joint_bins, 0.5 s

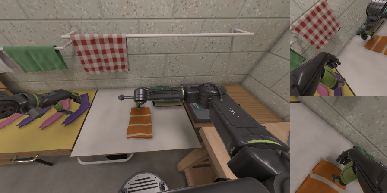R joints 79 19 -98 92 44 -75 89, 538 -31 53, -4 0 -100, 99 -11 -4, 45, tips 15 17 124, 21 77 125, 3 77 125, -13 78 122, -27 79 109. L joints 65 85 -62 124 78 -46 16, 449 289 213, 19 -9 -98, -87 45 -21, 46, tips 14 -17 124, 21 -77 125, 4 -77 126, -13 -78 122, -28 -80 109. Torso joints 435. Base. Head -8 45. Camera 104 -9 586, 70 -10 -71, -14 -99 0

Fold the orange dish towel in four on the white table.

119 127 121 122 118 137 134 119 128 128 128 128 128 128 128 128 128 128 128 128 128 128 128 127 128 128 128 127 129 128 121 128 128 128 128 128 128 128 128 128 128 128 128 128 128 128 129 128 128 128 128 128
